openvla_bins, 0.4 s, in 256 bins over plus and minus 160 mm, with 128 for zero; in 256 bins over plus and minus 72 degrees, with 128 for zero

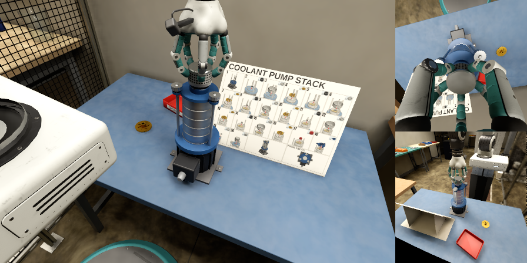R 7 -151 511, -3 73 68, -3 -68 73, 52, tips 0 -35 146, 33 -11 147, 20 28 146, -20 27 146, -32 -10 146. Base. Camera 584, 3 -73 -68

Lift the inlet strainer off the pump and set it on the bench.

164 133 102 128 128 128 61 128 128 128 128 128 128 128 128 128 128 128 128 128 128 128 128 128 128
